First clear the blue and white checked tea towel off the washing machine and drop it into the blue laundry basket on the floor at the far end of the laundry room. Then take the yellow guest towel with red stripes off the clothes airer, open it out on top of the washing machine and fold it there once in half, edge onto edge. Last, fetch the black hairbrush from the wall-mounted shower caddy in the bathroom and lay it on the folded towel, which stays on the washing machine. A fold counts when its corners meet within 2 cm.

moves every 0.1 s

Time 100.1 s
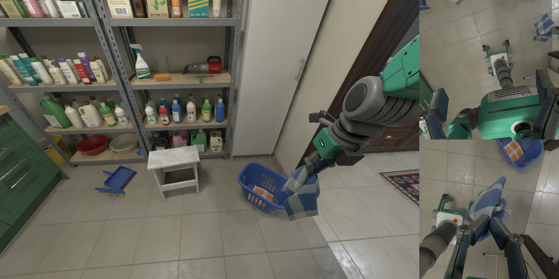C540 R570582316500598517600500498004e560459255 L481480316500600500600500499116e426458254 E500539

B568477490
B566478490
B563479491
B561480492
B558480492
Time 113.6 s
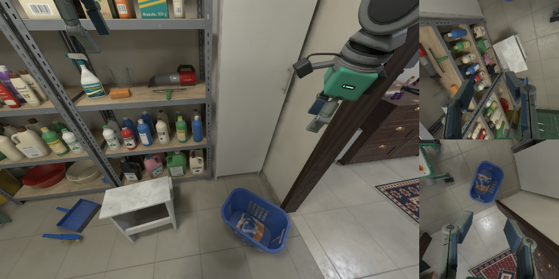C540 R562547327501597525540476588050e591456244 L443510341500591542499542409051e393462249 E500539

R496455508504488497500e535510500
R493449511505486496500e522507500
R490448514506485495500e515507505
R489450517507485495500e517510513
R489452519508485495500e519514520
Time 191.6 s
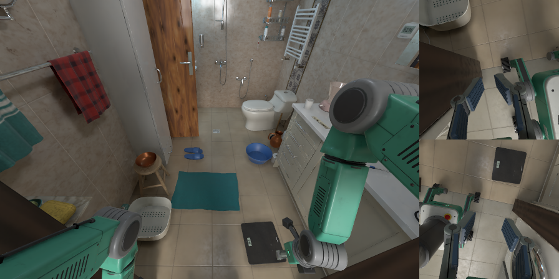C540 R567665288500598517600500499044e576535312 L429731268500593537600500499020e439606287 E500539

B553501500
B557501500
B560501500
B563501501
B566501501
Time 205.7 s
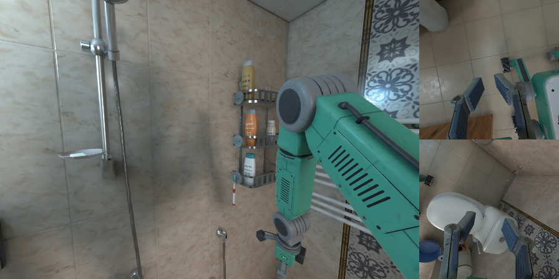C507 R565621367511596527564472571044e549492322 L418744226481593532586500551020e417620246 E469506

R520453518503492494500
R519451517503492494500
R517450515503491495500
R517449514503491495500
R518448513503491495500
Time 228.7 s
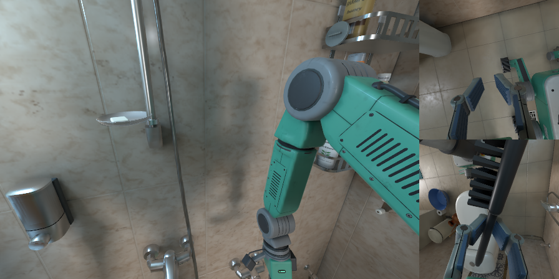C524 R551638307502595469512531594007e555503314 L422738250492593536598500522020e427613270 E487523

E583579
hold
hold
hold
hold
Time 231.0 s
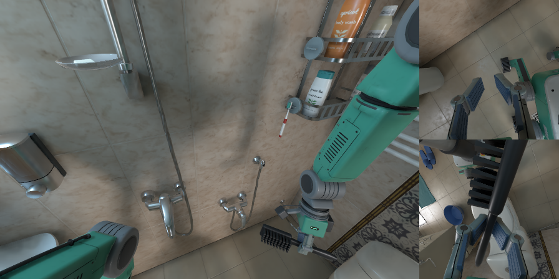C537 R568633294495595469533531589007e576497297 L429733267500593537600500499020e441608287 E500535

B500499426
B500500423
B499500420
B499500418
B499500416
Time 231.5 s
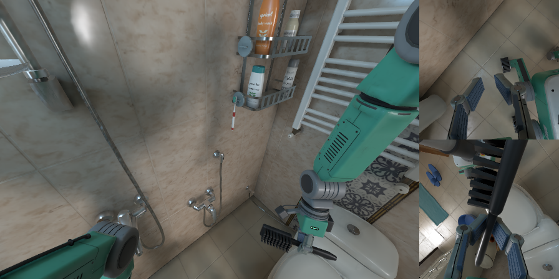C537 R568633294495595469533531589007e574497299 L429733267500593537600500499020e439608286 E500535

B499500414
B500500413
B500500413
B499500413
B499500412
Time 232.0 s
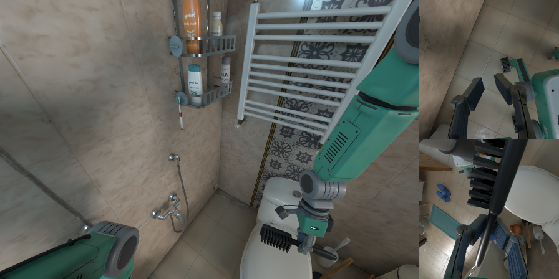C537 R568633294495595469533531589007e577497297 L429733267500593537600500499020e441608287 E500535

B500500413
B500500414
B500500416
B499500417
B499499420
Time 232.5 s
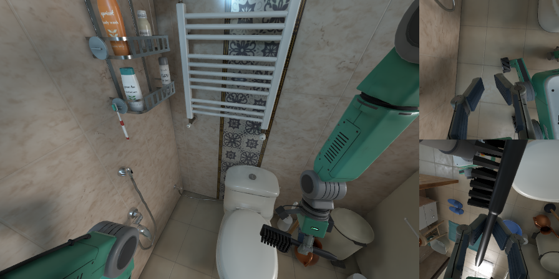C537 R568633294495595469533531589007e574497299 L429733267500593537600500499020e439608286 E500535

B499499422
B500500425
B500500429
B500500432
B499500436
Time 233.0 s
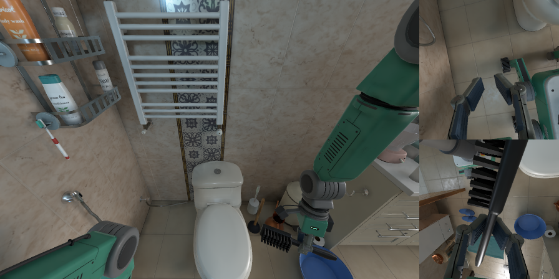C537 R568633294495595469533531589007e574497299 L429733267500593537600500499020e439608286 E500535

B499500440
B500499445
B500500451
B500500456
B500500461
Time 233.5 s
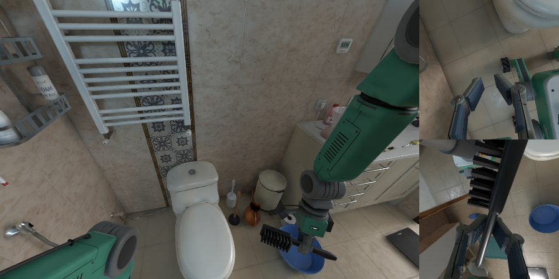C537 R568633294495595469533531589007e573497299 L429733267500593537600500499020e438608286 E500535

B500500466
B499500471
B499500477
B500500484
B500500490
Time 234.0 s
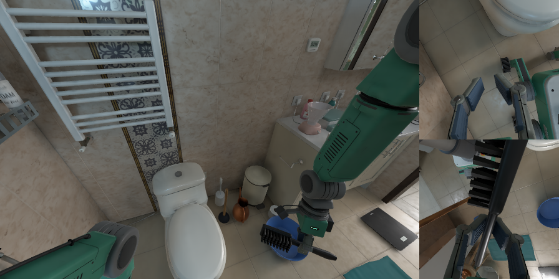C537 R568633294495595469533531589007e573498300 L429733268500593537600500499020e439608286 E500535

B500500495
B501500495
B502500489
B503500481
B504500473
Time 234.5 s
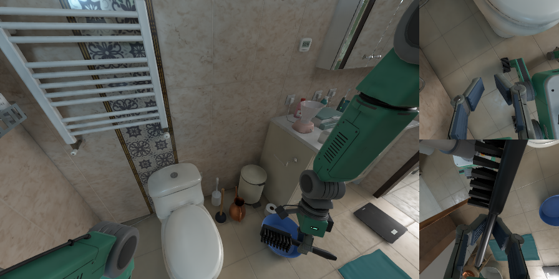C537 R568633294495595469533531589007e574497300 L429733267501593537600500499020e439608286 E500535

B505500465
B506499456
B508499449
B509499442
B510500436
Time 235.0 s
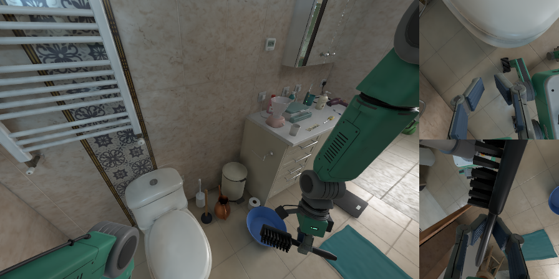C537 R568633294495595469533531589007e574497300 L429733267500593537600500499020e439608286 E500535

B510500431
B511499426
B511499422
B512499419
B512499418
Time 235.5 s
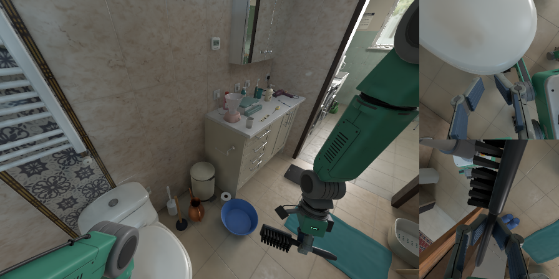C537 R568633294495595469533531589007e577497298 L429733267501593537600500499020e441608288 E500535

B513499416
B513499415
B512499417
B512499418
B512499420
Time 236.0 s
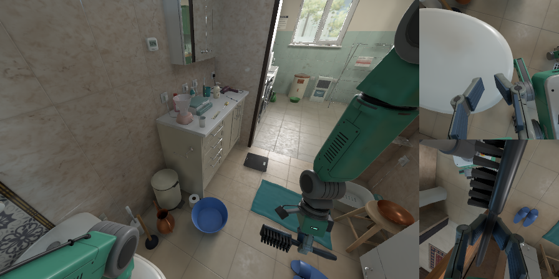C537 R568633294495595469533531589007e574497299 L429733267501593537600500499020e439608286 E500535

B512499423
B511499427
B510499432
B509499437
B508499444
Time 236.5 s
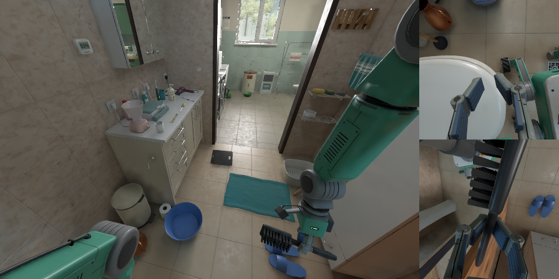C537 R568633294495595469533531589007e576497298 L429733267500593537600500499020e440608287 E500535

B507500450
B506500458
B505500466
B504500474
B503500482
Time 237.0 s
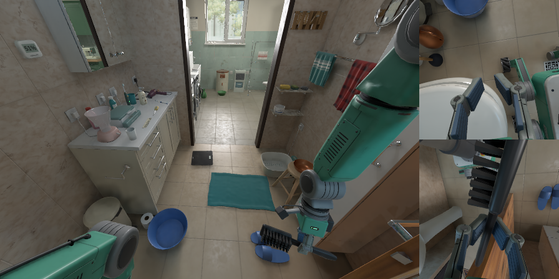C537 R568633294495595469533531589007e573497300 L429733267500593537600500499020e439608286 E500535

B501500491
hold
hold
hold
hold
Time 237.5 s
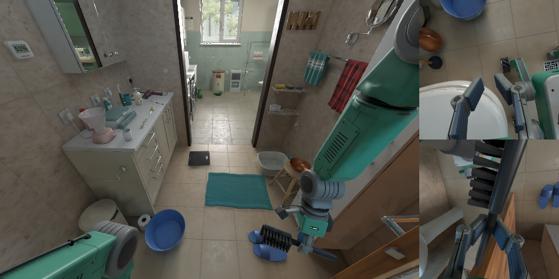C537 R568633294495595469533531589007e574498300 L429733267500593537600500499020e439608286 E500535

hold
hold
hold
B503500500
B507500500
B512499500
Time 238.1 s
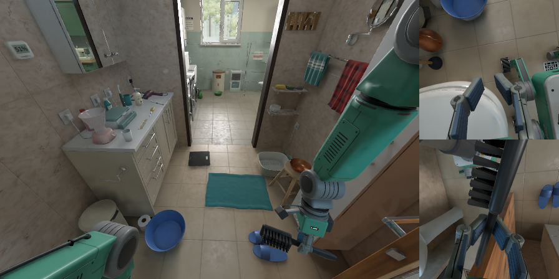C537 R568633294495595469533531589007e574498300 L429733268500593537600500499020e439608286 E500535

B516499500
B521499499
B526498499
B530498500
B534498500
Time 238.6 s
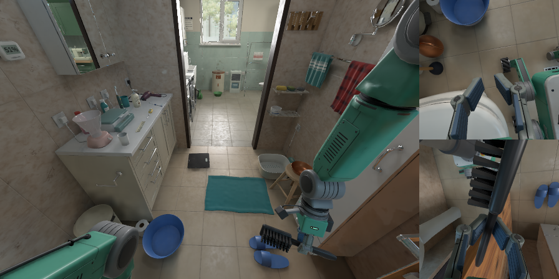C537 R568633294495595469533531589007e574498302 L429733268501593537600500499020e439608288 E500535

B538498499
B543497499
B547497499
B550497499
B554497499
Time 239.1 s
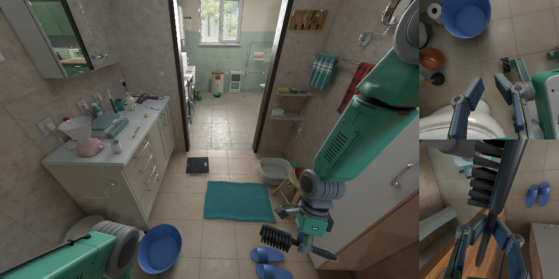C537 R568633294495595469533531589007e574498300 L429733268500593537600500499020e439608286 E500535

B557497499
B560497499
B562496499
B566496499
B568496500
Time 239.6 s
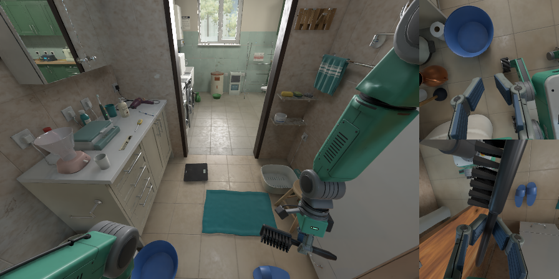C537 R568633294495595469533531589007e574498300 L429733268500593537600500499020e439608286 E500535

B571496499
B572495499
B574496499
B575496499
B575496499
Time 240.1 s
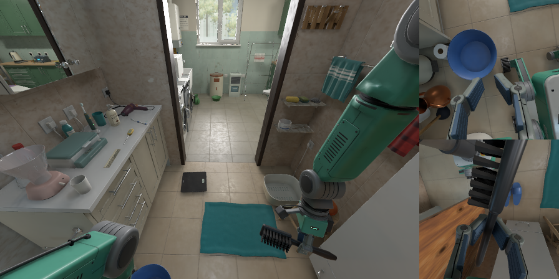C537 R568633294495595469533531589007e573497300 L429733267500593537600500499020e439608286 E500535

B576495499
B577495499
B577495499
B576495499
B576495498
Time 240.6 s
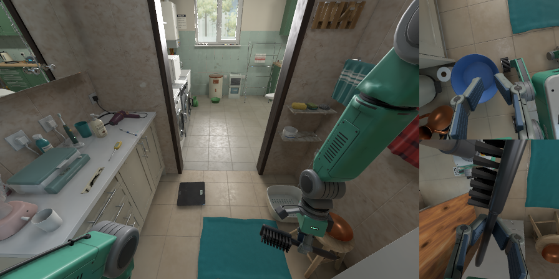C537 R568633294495595469533531589007e574497299 L429733267500593537600500499020e439608285 E500535

B576496498
B574496499
B573496499
B572496499
B570496499
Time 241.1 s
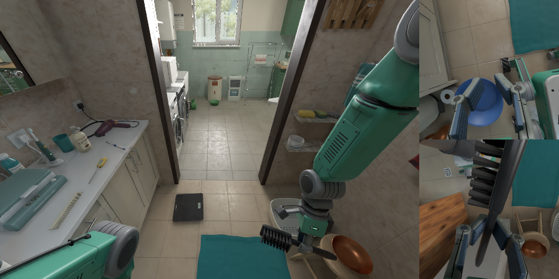C537 R568633294495595469533531589007e574497300 L429733267500593537600500499020e439608286 E500535

B568496499
B565496499
B562496499
B559496499
B556497499
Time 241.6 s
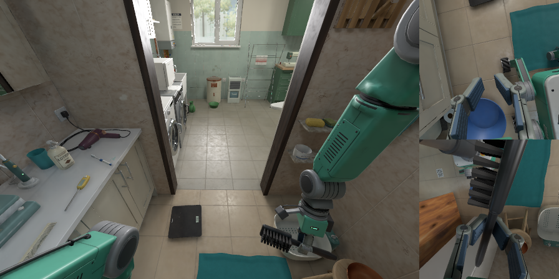C537 R568633294495595469533531589007e574497299 L429733267500593537600500499020e439608285 E500535

B553497499
B549497500
B546497500
B542497499
B537498499
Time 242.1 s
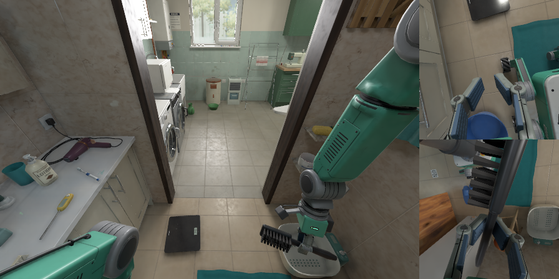C537 R568633294495595469533531589007e574497299 L429733267500593537600500499020e439608285 E500535

B533498500
B529498500
B524498500
B520499499
B515500499
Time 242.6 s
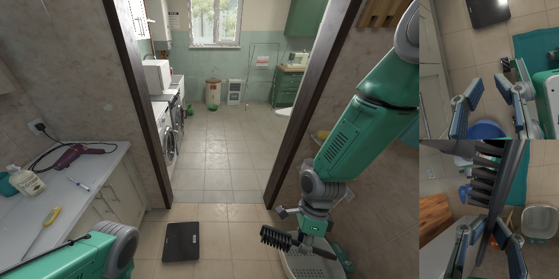C537 R568633294495595469533531589007e574497299 L429733267500593537600500499020e439608285 E500535

B511500500
B506500500
B504499500
B507495500
B516490500
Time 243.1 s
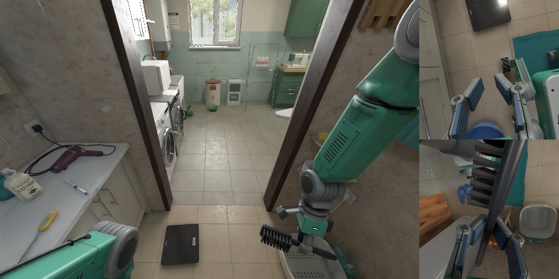C537 R568633294496595469533531589007e574498300 L430733268501593537600500499020e440608287 E500535

B526485500
B535480500
B543475501
B549472501
B554470500
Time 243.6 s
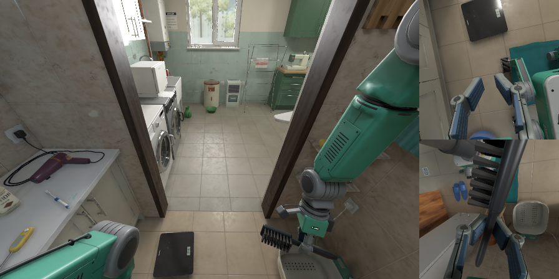C537 R569633295496595469533531589007e577498303 L431733268501593537600500499020e442608289 E500535

B558468500
B560467500
B560467501
B558467501
B555469500
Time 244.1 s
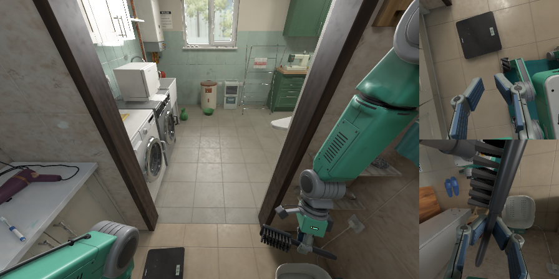C537 R568633294495595469533531589007e574497299 L429733267500593537600500499020e439608285 E500535

B551471500
B545475500
B538479500
B529484500
B520489500
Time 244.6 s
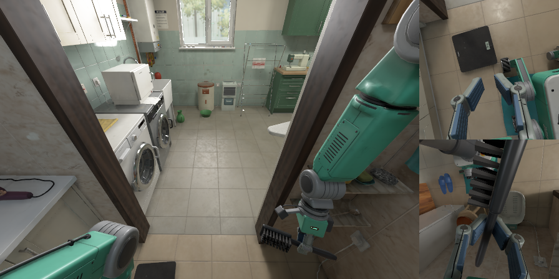C537 R567633294495595469533531589007e572497299 L428732267500593537600500499020e437608285 E500535

B510494500
hold
hold
hold
hold
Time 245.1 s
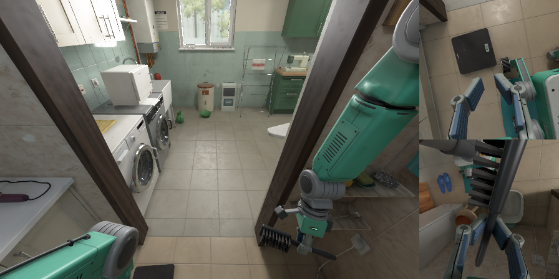C537 R568633294495595469533531589007e573497300 L429733267500593537600500499020e438608286 E500535

hold
hold
hold
hold
hold
hold
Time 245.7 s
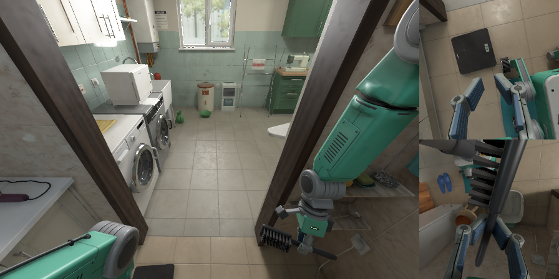C537 R568633294495595469533531589007e574498300 L429733267500593537600500499020e439608286 E500535

B503500500
B508500500
B515500500
B520500500
B526500499
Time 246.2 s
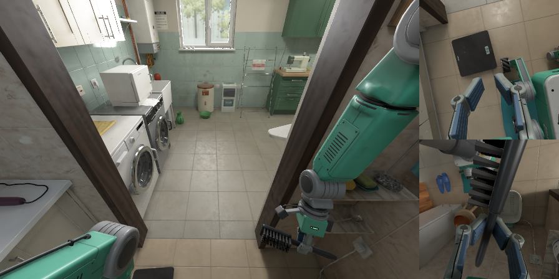C537 R568633294495595469533531589007e574498300 L429733268500593537600500499020e439608286 E500535

B531500499
B536500499
B541500499
B547500499
B551500500
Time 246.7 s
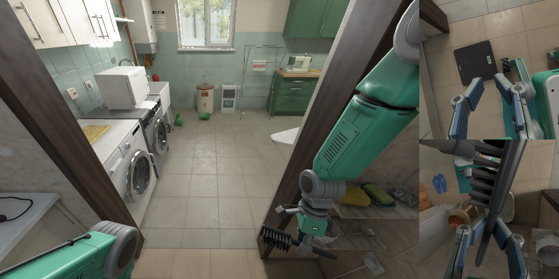C537 R568633294495595469533531589007e574498300 L429733268500593537600500499020e439608286 E500535

B555500499
B559500499
B562500499
B565500499
B568500499
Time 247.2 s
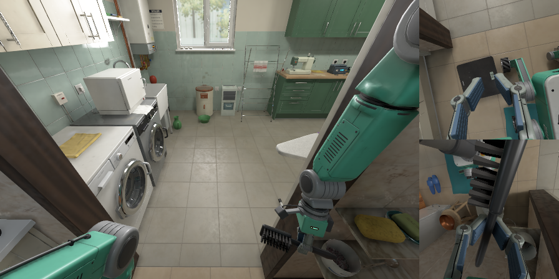C537 R568633294495595469533531589007e574498300 L429733268500593537600500499020e439608286 E500535

B571500499
B573500499
B574500499
B575500498
B575500498
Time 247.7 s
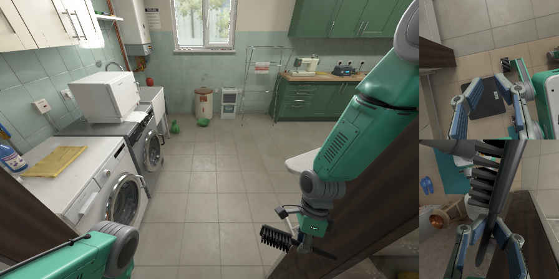C537 R568633294495595469533531589007e574498299 L429733267500593537600500499020e439608286 E500535

B576500499
B575500499
B575500499
B574500499
B572500499
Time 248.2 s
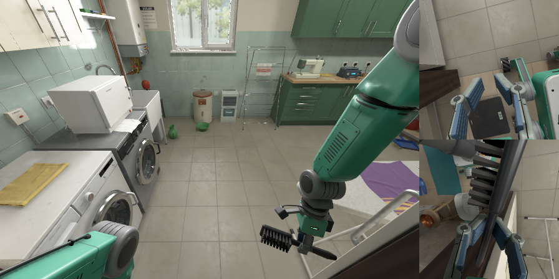C537 R568633294495595469533531589007e574497299 L429733267500593537600500499020e439608286 E500535

B570500498
B567500499
B565500499
B562500499
B559500499
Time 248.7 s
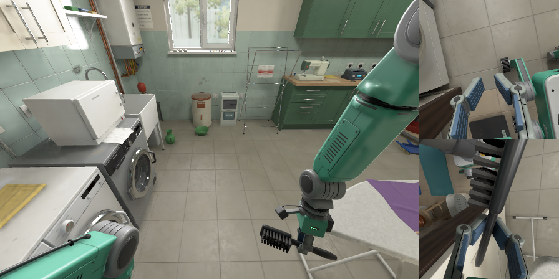C537 R568633294495595469533531589007e574497299 L429733267500593537600500499020e439608286 E500535

B554500499
B549500499
B545500499
B541500499
B536500499
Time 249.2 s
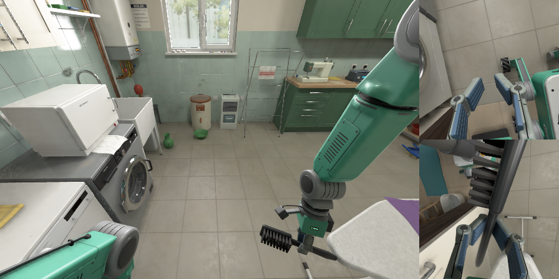C537 R568633294495595469533531589007e574497299 L429733267500593537600500499020e439608285 E500535

B530500500
B524500500
B519500500
B514500500
B508500500
